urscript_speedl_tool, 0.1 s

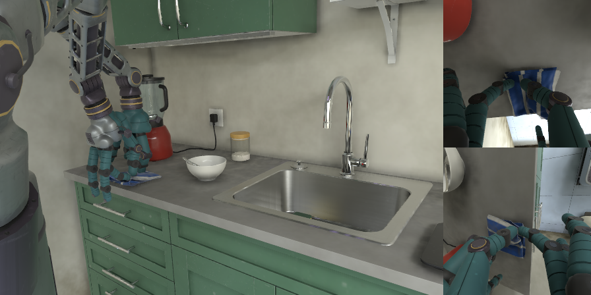R -348 367 1234, 22 94 27, -62 35 -70, 0, tips 0 -14 232, 37 125 232, 0 13 235, -37 124 232. L -350 391 1384, 0 100 1, 68 1 -73, 13, tips 0 23 231, 37 -156 214, 0 -19 234, -37 -158 212. Camera 1332, -1 23 97, 100 4 0

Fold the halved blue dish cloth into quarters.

speedl(in_tool([0.007, 0.024, 0.036, 0.00, 0.00, 0.00]), a=5) # right
rq_move(255) # right
set_thumb([0.000, 0.000, 0.000]) # right
set_index([0.000, 0.000, 0.000]) # right
set_middle([0.000, 0.000, 0.000]) # right
set_ring([0.000, 0.000, 0.000]) # right
speedl(in_tool([0.000, 0.000, 0.000, 0.00, 0.00, 0.00]), a=5) # left
rq_move(236) # left
set_thumb([0.000, 0.000, 0.000]) # left
set_index([0.000, 0.000, 0.000]) # left
set_middle([0.000, 0.000, 0.000]) # left
set_ring([0.000, 0.000, 0.000]) # left
